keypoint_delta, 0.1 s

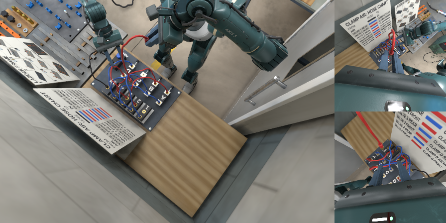R -221 881 398, 23 79 -57, -93 0 -37, 39. L -54 597 338, -61 79 -2, -4 0 100, 12. Base. Camera 1208, 0 98 19, 100 0 0

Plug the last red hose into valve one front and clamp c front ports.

R514513484496499498505499501 L500500500501500488500500511 B500500500
